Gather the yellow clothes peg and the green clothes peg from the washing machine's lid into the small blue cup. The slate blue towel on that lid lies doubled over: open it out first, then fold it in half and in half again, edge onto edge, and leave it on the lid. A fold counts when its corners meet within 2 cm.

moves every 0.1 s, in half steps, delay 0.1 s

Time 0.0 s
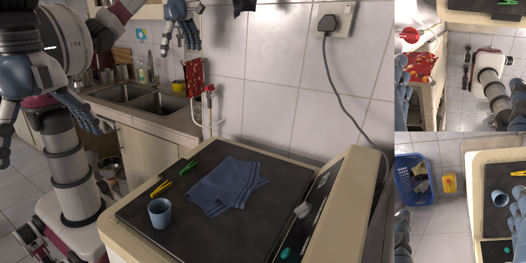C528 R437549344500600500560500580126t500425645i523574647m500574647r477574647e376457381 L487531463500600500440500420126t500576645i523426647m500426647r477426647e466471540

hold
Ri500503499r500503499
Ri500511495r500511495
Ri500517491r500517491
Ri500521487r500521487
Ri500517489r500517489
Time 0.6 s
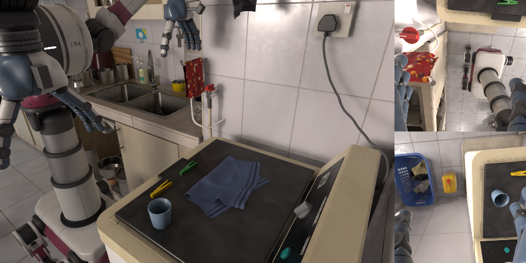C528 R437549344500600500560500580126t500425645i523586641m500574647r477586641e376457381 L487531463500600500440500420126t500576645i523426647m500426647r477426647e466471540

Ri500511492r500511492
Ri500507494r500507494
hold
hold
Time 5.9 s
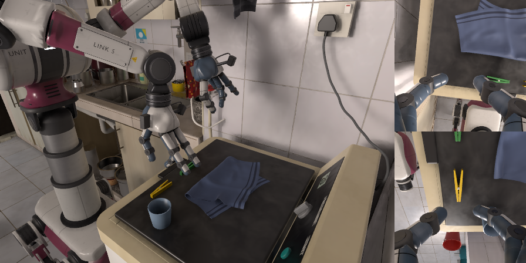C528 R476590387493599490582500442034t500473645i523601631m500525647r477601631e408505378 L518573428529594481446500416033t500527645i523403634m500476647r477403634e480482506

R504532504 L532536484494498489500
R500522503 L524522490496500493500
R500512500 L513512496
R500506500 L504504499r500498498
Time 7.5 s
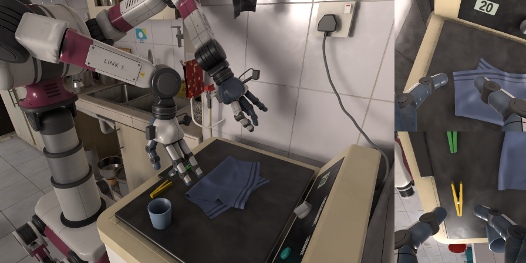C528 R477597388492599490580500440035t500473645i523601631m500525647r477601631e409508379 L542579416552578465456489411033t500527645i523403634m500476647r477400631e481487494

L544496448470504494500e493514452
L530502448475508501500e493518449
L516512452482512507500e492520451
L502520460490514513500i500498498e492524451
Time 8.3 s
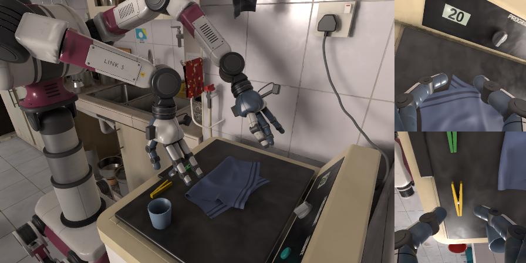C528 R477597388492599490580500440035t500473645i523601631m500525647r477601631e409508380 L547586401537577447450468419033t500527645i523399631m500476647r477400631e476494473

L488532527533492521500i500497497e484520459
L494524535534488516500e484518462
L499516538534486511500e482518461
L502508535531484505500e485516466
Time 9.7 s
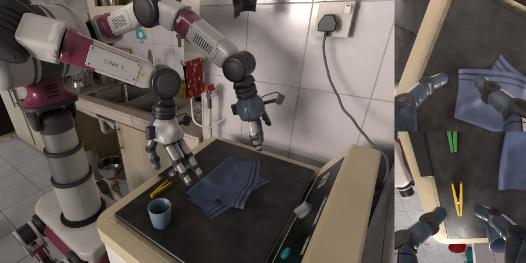C528 R477597388492599491580500440035t500473645i523601631m500525647r477601631e409508379 L546593414530595490469500405033t500527645i523400631m500476647r477400631e470501458

R500498500
Re497504497 L500498500e499502501
Re496508496 Le497504503
Re496508496 Le497506503
Re497506497 Le497506503
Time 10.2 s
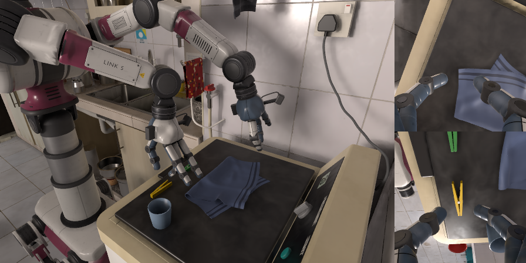C528 R477597388492599490580500440035t500473645i523601631m500525647r477601631e409509379 L546593414530595490469500405033t500527645i523400631m500476647r477400631e469502458

R500498500e497508497 Le497508503
Re496512496 Le496508501
Re496512493 L500498500e496510501
R500498500e496514493 Le494510503
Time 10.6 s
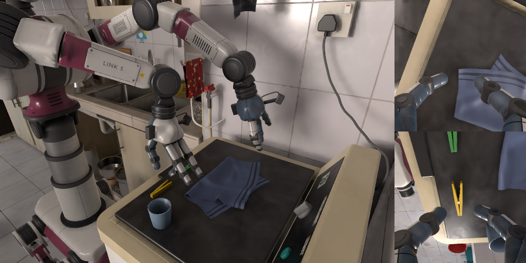C528 R477596388493599490580500440035t500473645i523601631m500525647r477601631e408511378 L546593415530595490469500405033t500527645i523400631m500476647r477400631e469503459

Re496514493 L500498500e496510501
R500498500e497512494 Le496508501
R501498499500502500500e497510494 L500496500e496508501
Re497514492 Le496510501
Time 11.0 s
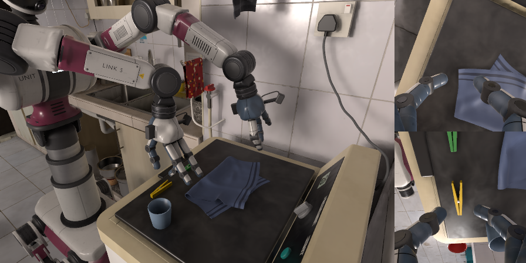C528 R477596388493599490580500440035t500473645i523601631m500525647r477601631e407513377 L546593415530595490469500405033t500527645i523400631m500476647r477400631e468505459

R500500500e498516487 Le496508501
Re498512487 Le496508499
Re500512489 Le494506500
Re501514487 Le497508500
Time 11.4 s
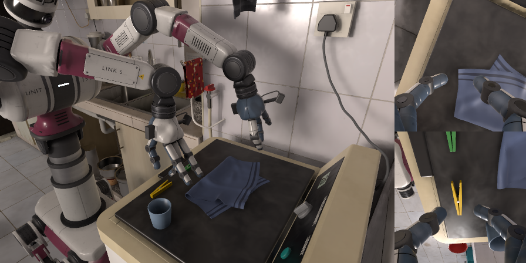C528 R477596388493599490580500440035t500473645i523601631m500525647r477601631e407516375 L546593414530595490469500405033t500527645i523400631m500476647r477400631e467507459

Re500514486 Le497506503
Re501514484 Le497508500
Re502516483 Le497508500
Re504518482 Le497508500
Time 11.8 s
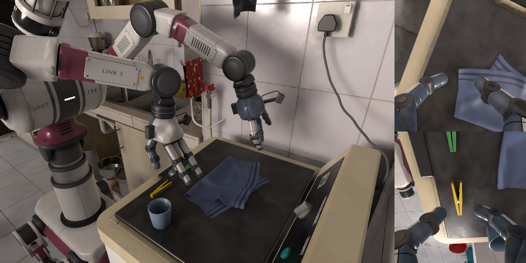C528 R477596388493599491580500439035t500473645i523601631m500525647r477601631e407519372 L546593415530595490469500405033t500527645i523400631m500476647r477400631e466508460

Re504518482 L500502500e497508500
R500500500e504518482 Le497508500
R500502500e504516484 Le499508499
R500502500e504512490 L501502499e499508499
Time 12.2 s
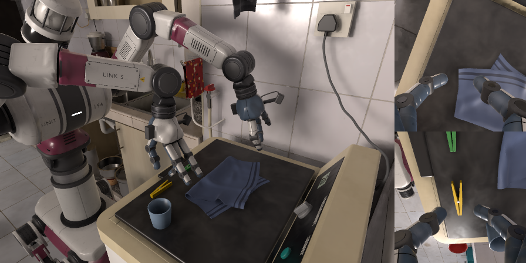C528 R477596388493599491580500439035t500473645i523601631m500525647r477601631e407523368 L546593415530595490469500405033t500527645i523400631m500476647r477400631e466510460

R500502500e504512490
Re504510493 Le501508499
L501502499
R500504500 L500506500
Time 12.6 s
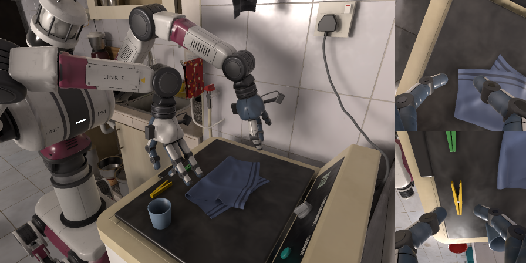C528 R477597388493599491580500439035t500473645i523601631m500525647r477601631e408525365 L546593414530595490469500405033t500527645i523400631m500476647r477400631e465511459

hold
L499502501
hold
hold
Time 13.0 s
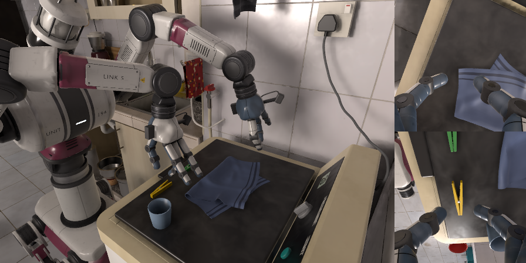C528 R477596388493599491580500439035t500473645i523601631m500525647r477601631e408525365 L546593415530595490469500405033t500527645i523400631m500476647r477400631e465511460

hold
R499508501
R497518500
R497530500
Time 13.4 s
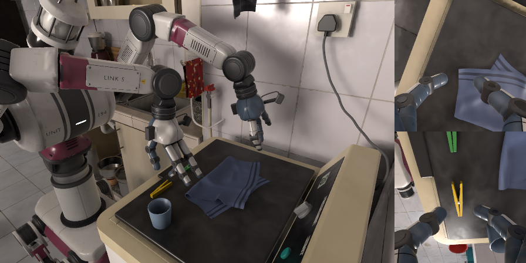C528 R477598388493599491580500439035t500473645i523601631m500525647r477601631e408525365 L546593415530595490469500405033t500527645i523400631m500476647r477400631e465511459

R497536500
R496536501e508514494
R497532500e504512493
R499524499e504512493
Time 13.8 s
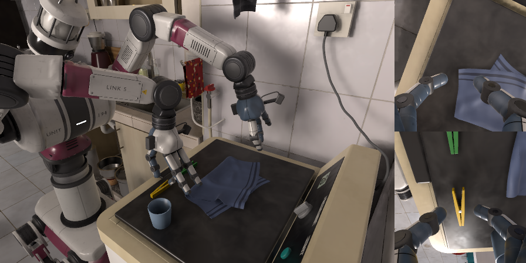C528 R476605388493599491580500439035t500473645i523601631m500525647r477601631e409527364 L546593415530595490469500405033t500527645i523400631m500476647r477400631e465511459

R499514499499498499500
R499508501
hold
R500502500
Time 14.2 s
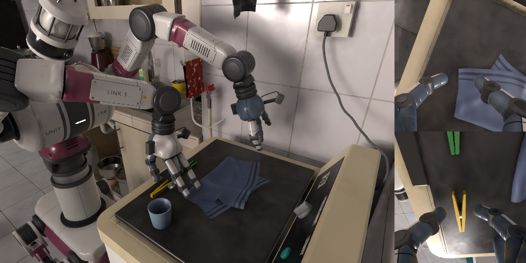C528 R476607388493599490580499440035t500473645i523601631m500525647r477601631e409528364 L546593415530595490469500405033t500527645i523400631m500476647r477400631e465511459

hold
hold
hold
hold
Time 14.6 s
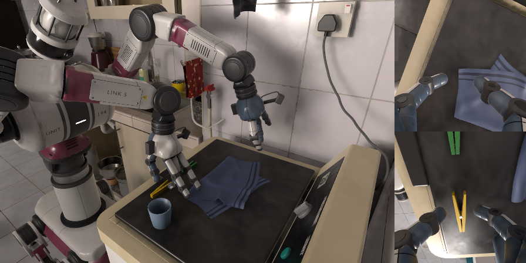C528 R476607388493599490580499440035t500473645i523601631m500525647r477601631e409528364 L546593415530595490469500405033t500527645i523400631m500476647r477400631e465511459

R500502500
R500504500
R500506500
R500508500
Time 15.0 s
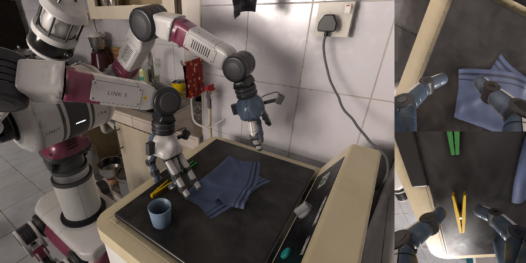C528 R476608388493599490580499440035t500473645i523601631m500525647r477601631e409528364 L546593415530595490469500405033t500527645i523400631m500476647r477400631e465511459

R500508500
R500508500
R500508500
R500506500
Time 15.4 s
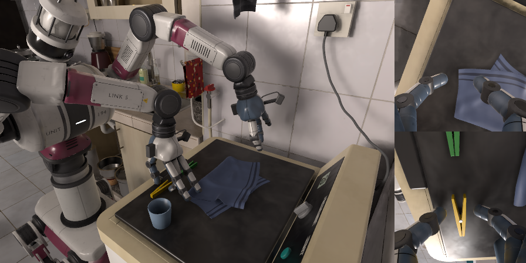C528 R476609388493599490580499440035t500473645i523601631m500525647r477601631e410529364 L546593415530595490469500405033t500527645i523400631m500476647r477400631e465511459

R500500500
hold
hold
hold
hold
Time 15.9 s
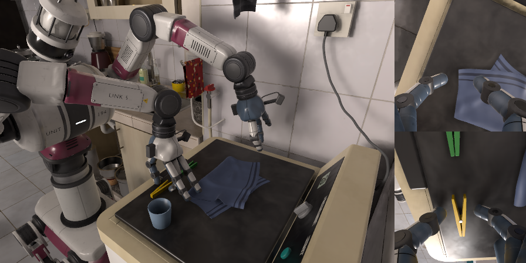C528 R476609388493599490580500440035t500473645i523601631m500526647r477601631e410529364 L546593415530595490469500405033t500527645i523400631m500476647r477400631e465511459

hold
Rt500505500i500502498m500495500r500502498
hold
Rm500495500 L500500500
Rt500504500m500495500
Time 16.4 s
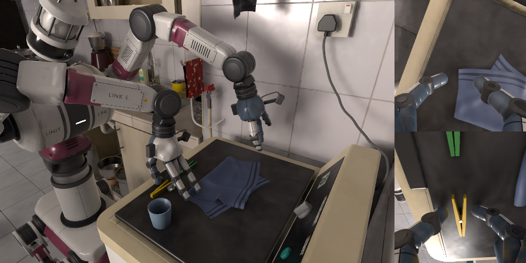C528 R476609388493599490580499440028t500476645i523601631m500522647r477601631e410529364 L546593415530595490469500405033t500527645i523400631m500476647r477400631e465511459

Rt500504500m500495500
Rt500504500m500495500
Rt500504500m500495500
Rt500504500m500495500
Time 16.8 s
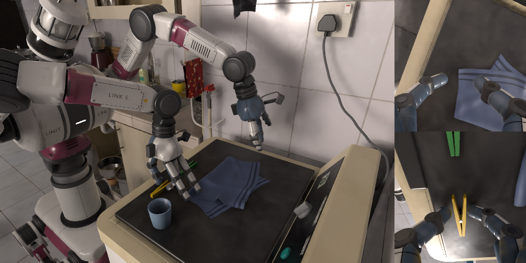C528 R476609388493599490580499440019t500480645i523600631m500516647r477600631e410529364 L546593415530595490469500405033t500527645i523400631m500476647r477400631e465511459

Rt500504500m500495500
Rt500504500m500495500
Rt500504500m500494500
Rt500502499i500502498m500496498r500502498
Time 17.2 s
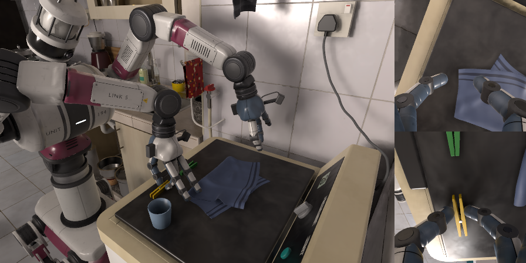C528 R476609388493599490580499440010t500484645i523600631m500512647r477600631e410529364 L546593415530595490469500405033t500527645i523400631m500476647r477400631e465511459

Rt500504498i500499500m500492496r500499500
Rt500507497i500496503m500488494r500496503
Ri500494505m500490495r500494505
Rt500508497i500495504m500489495r500495504
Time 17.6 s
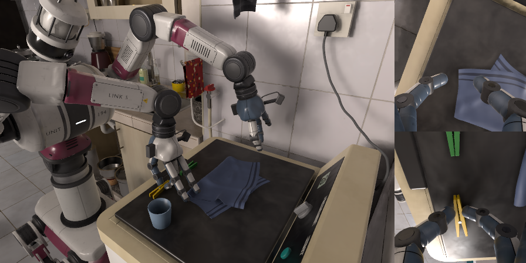C528 R476609388493599490580499440007t500485644i523595636m500509646r477595636e410529364 L546593415530595490469500405033t500527645i523400631m500476647r477400631e465511459

Ri500497502r500497502
Ri500497502m500490496r500497502
hold
Ri500497502r500497502
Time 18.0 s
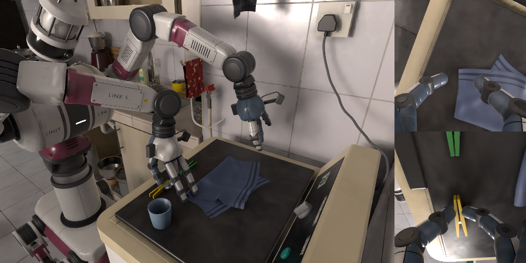C528 R476609388493599490580499440006t500485644i523590639m500509646r477590639e410529364 L546593415530595490469500405033t500527645i523400631m500476647r477400631e465511459

R500486500503502500500i500497502m500488495r500497502
R500466497507502496500
R500444494513504490500
R498430493517504488500
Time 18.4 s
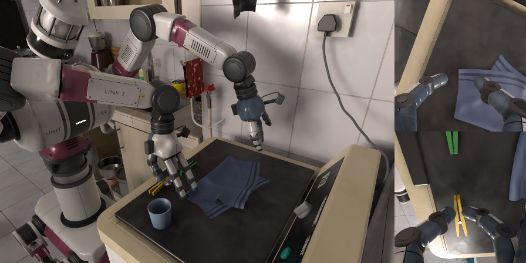C528 R476603388496600495579500439006t500485644i523588641m500509646r477588641e406526361 L546593415530595490469500405033t500527645i523400631m500476647r477400631e465511459

R500424486521506484500e451482456
R501426476528508480500e442492439
R501438465531508477500e438500432
R501456456528508477500e441510435
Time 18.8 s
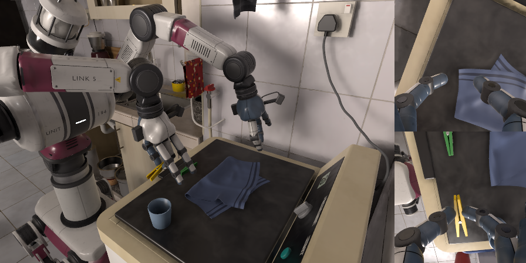C528 R476589384509599510576500435006t500485644i523587641m500509646r477587641e398523354 L546593415529595490469500405033t500527645i523400631m500476647r477400631e465511459

R502470455528510477500
R502480455528510477500
R501486456528508474500
R501494459528508474500
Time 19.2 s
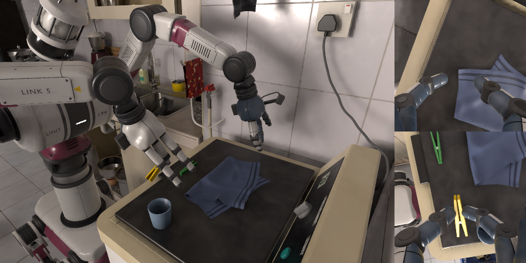C528 R477583375527592528572500431006t500485644i523587641m500509646r477587641e385527341 L546593414529595490469500405033t500527645i523400631m500476647r477400631e465511459

R502500460528508474500
R503502462528508474500
R501504465526508473500
R501504465526508473500e448562456
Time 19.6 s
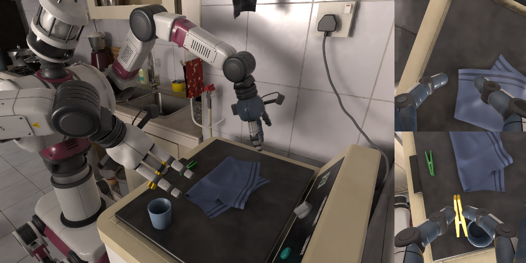C528 R477582367548576544567500426006t500485644i523587641m500509646r477587641e371538327 L546593414529595490469500405033t500527645i523400631m500476647r477400631e465511459

R499508466525508474500e455562463
R501510467522508474500e456562468
R501506473519508477500
R500506477517506480500
